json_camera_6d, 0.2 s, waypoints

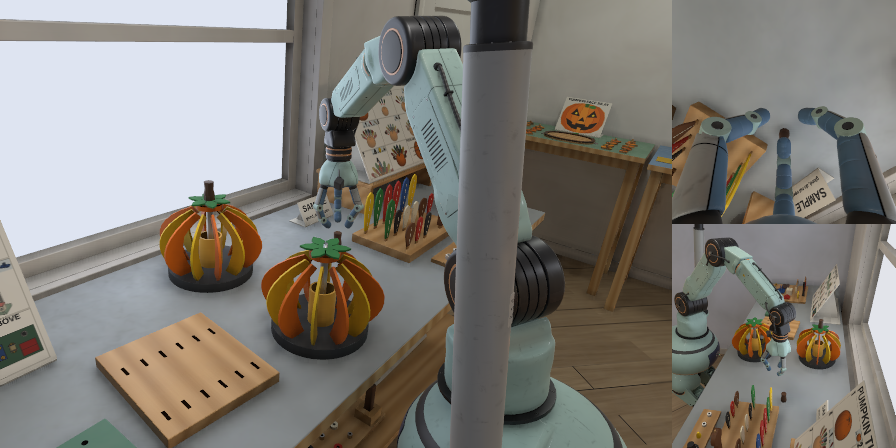R 5 -9 1167, -1 94 34, -87 -18 46, 38, tips 0 -27 147, 24 14 147, -23 13 147. Base. Camera 564, 8 -91 -40
{"arm": {"position": [0.005, -0.009, 1.167], "rotation": [-0.496, 0.286, -0.820, -0.868, -0.176, 0.464], "gripper": 0.038, "thumb": [0.000, -0.027, 0.147], "index": [0.024, 0.014, 0.147], "middle": [-0.023, 0.013, 0.147]}, "base": [0.000, 0.000, 0.000]}

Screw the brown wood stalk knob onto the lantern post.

{"arm": {"position": [0.006, -0.007, 1.221], "rotation": [-0.361, 0.342, -0.868, -0.931, -0.183, 0.316], "gripper": 0.038, "thumb": [0.000, -0.027, 0.147], "index": [0.023, 0.013, 0.147], "middle": [-0.023, 0.013, 0.147]}, "base": [0.000, 0.000, 0.000]}
